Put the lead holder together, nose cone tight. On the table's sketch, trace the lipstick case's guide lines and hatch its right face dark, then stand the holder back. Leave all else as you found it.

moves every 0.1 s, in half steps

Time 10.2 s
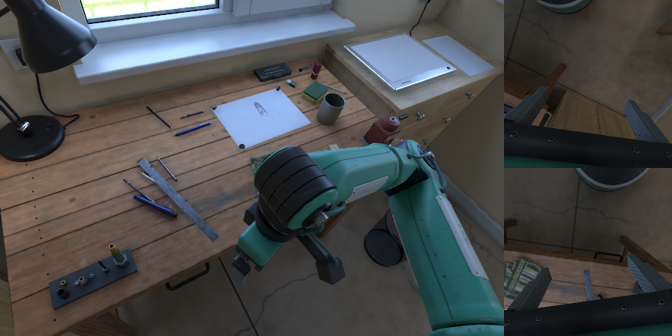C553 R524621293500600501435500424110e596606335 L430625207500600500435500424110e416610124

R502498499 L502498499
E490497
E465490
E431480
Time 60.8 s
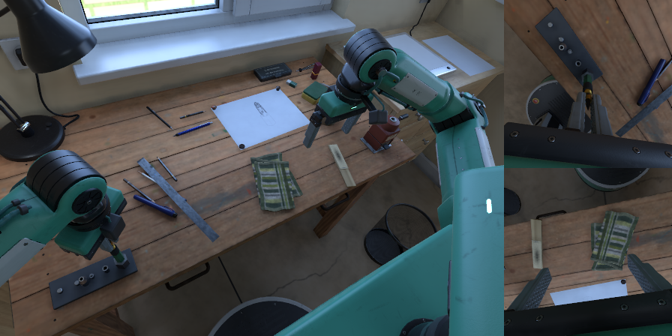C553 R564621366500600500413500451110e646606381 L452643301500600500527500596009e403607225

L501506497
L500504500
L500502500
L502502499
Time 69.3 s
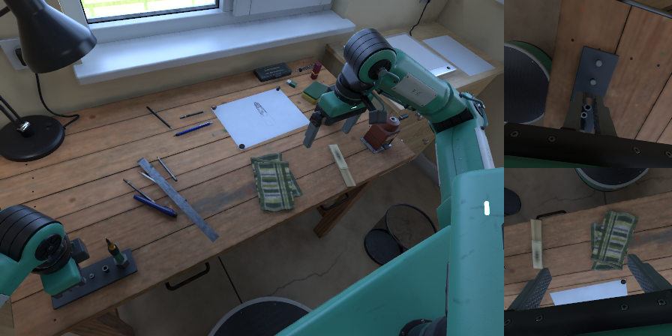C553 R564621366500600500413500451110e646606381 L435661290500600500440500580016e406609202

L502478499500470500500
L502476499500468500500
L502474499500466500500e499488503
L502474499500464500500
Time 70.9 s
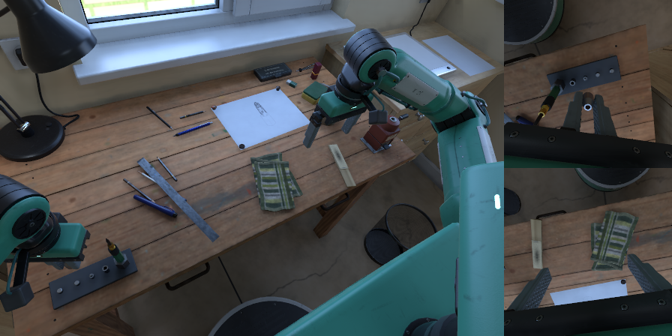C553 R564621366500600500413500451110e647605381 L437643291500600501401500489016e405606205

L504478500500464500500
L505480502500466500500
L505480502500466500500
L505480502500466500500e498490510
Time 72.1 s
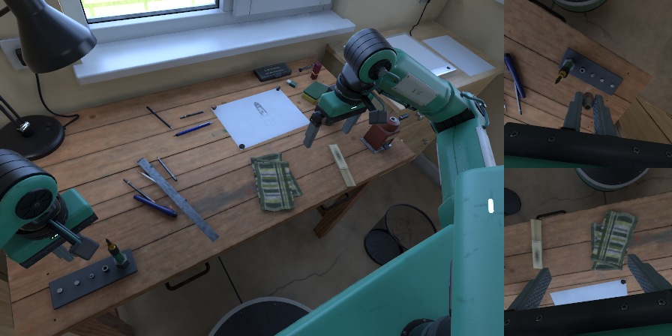C553 R564621366500600501413500451110e646605381 L442634295499600501438500422016e404603213

L511490506500466500500
L511490506500464500500
L514490507500464500500
L512490508502466499500
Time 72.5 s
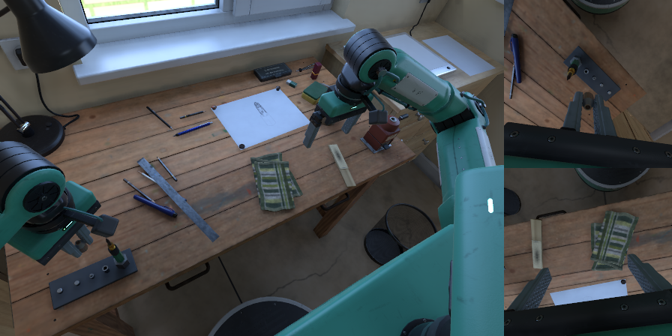C553 R564621366500600500413500451110e646605381 L445633296500600501460500408016e404602216

L511488506502466499500
L511488506500466500500
L511492506500466500500
L510496507500464500500
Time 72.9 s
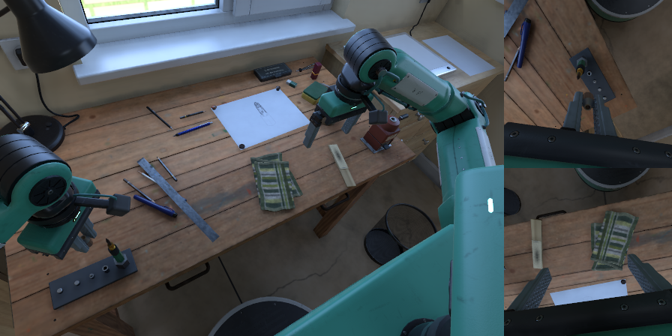C553 R564621366500600500413500451110e646605381 L447631298500600501485501401016e403602219

L511500504500464500500
L511502504500466500500
L511502504500466500500
L509502505500464500500
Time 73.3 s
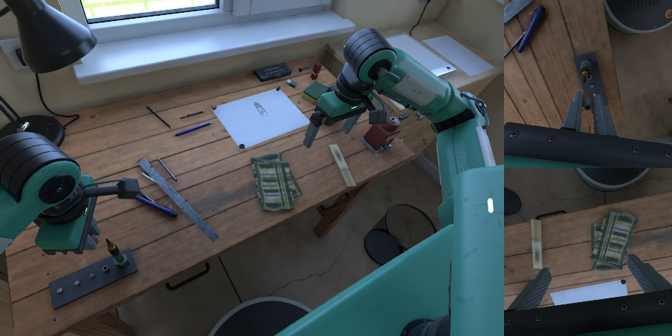C553 R564621366500600500413500451110e646605381 L449631299499600500512501401016e403602221

L509500505500466500500
L511500504500468500500e500492509
L510500502500468500500
L510500502502470499500
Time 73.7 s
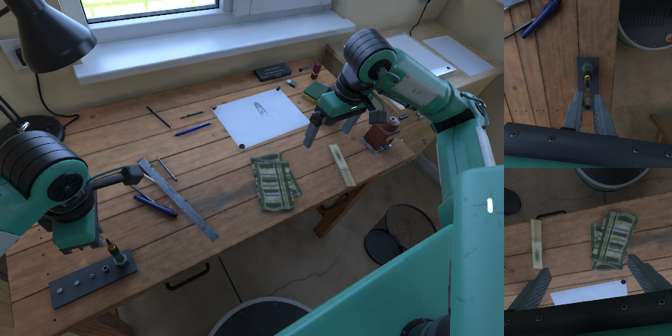C553 R564621366500600500413500451110e646605381 L450632300499600500536501407016e403601223

L508502503502474499500
L506502504500478500500
L506502504500480500500
L505500502500482500500
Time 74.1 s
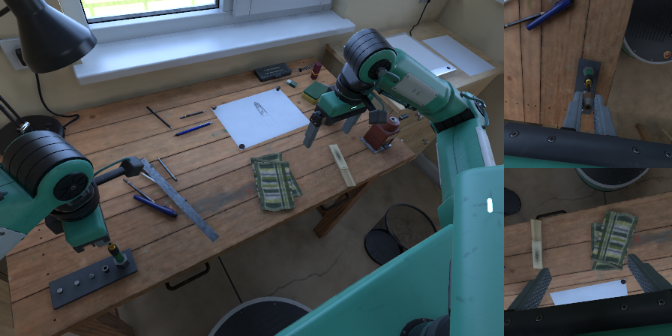C553 R564621366500600500413500451110e646605381 L452633301500600501551501414016e403601225

L505500502500486500500
L504500500500488500500
L504500500500490500500
L504498498
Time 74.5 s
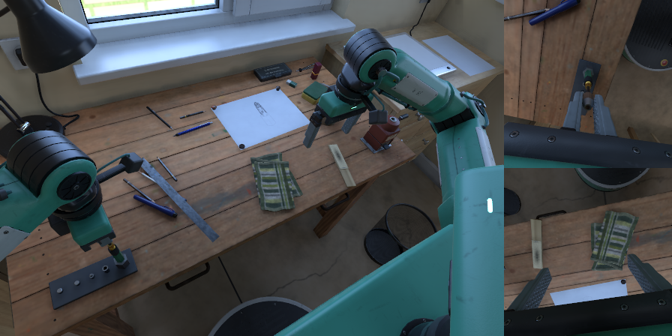C553 R564621366500600500413500451110e646605381 L452633302500600500558501418016e403601225

hold
hold
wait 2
L502502499
L502504499
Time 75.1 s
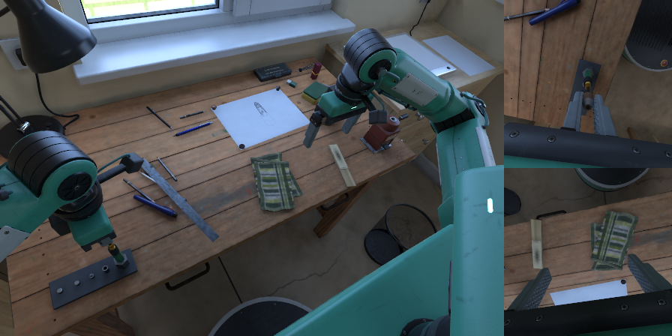C553 R564621366500600500413500451110e646605381 L452633302500600500558500418016e403601226

L502504499
L502504499
L502504499
L502504499
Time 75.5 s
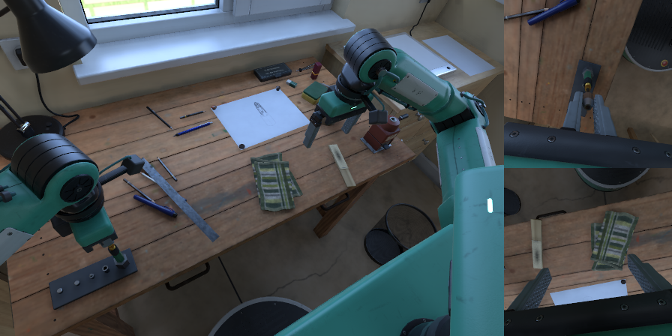C553 R564621366500600500413500451110e646605381 L452634302500600500558500418016e403601226

L502504499
L502504499
L502504499
L502506499
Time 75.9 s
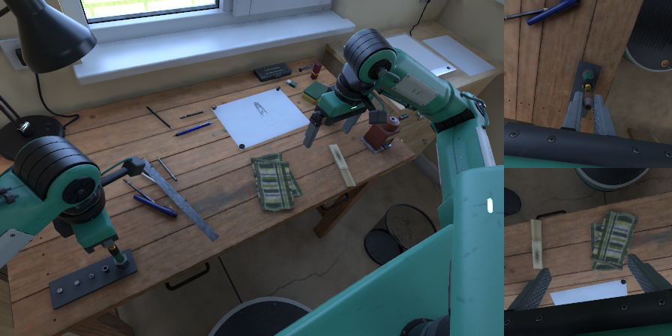C553 R564621366500600500413500451110e646605381 L453636302500600500558501418016e403602225

L500508500
L499508498
L501510497
L501510497
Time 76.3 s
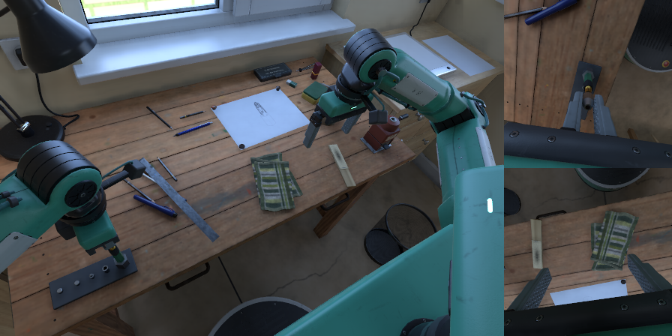C553 R564621366500600500413500451110e646605381 L452638302500600500558500418016e403603225

L502508499
L502508499
L502508499
L502508499
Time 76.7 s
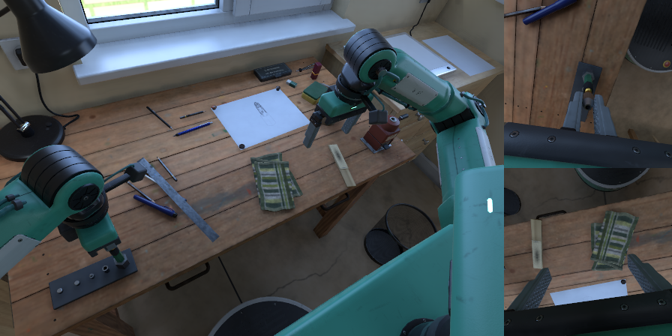C553 R564621366500600500413500451110e646605381 L452640302500600500558501418016e403603225

L501508497
L501508497
L501506497
L502504499
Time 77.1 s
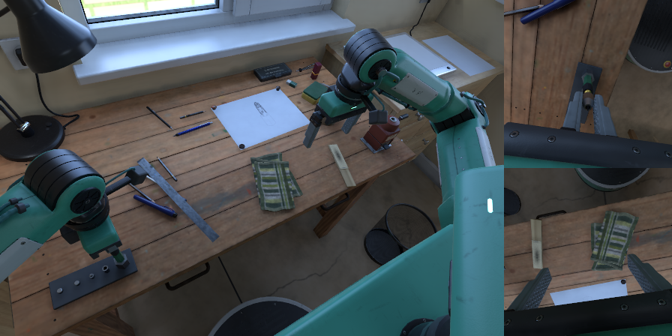C553 R564621366500600500413500451110e646605381 L452642302500600500558500418016e403604224

L500502500
L500502500
L502502499
L502504499
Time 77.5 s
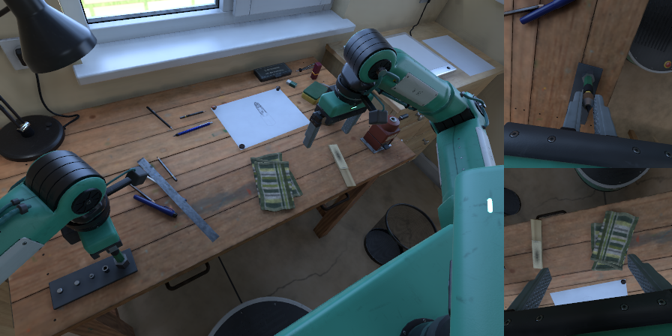C553 R564621366500600500413500451110e646605381 L452643302500600500558501418016e403605224

L502504499
L501502497
L501500497
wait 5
L502500499
